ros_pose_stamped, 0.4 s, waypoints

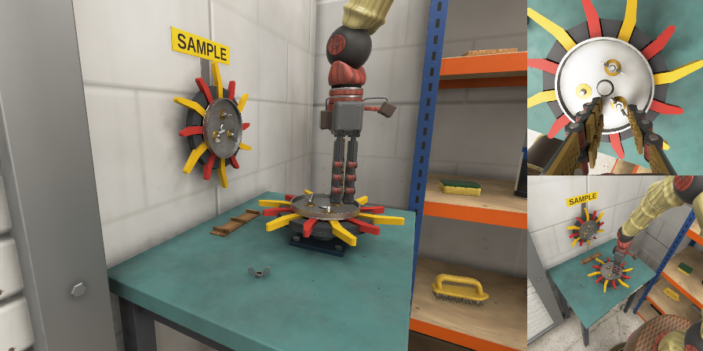R 509 -213 107, 0 1 -100, 31 -95 0, 35. Base. Camera 430 372 260, 39 -90 -21, -92 -39 0
pose: {position: {x: 0.5088, y: -0.2129, z: 0.1067}, orientation: {x: -0.988, y: -0.156, z: -0.001, w: 0.002}}
gripper: {position: 0.0346}
base: {forward: 0.0000, left: 0.0000, turn_left: 0.000}

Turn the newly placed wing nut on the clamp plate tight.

pose: {position: {x: 0.4910, y: -0.1902, z: 0.1070}, orientation: {x: -0.986, y: -0.164, z: 0.000, w: 0.001}}
base: {forward: 0.0000, left: -0.0001, turn_left: 0.000}
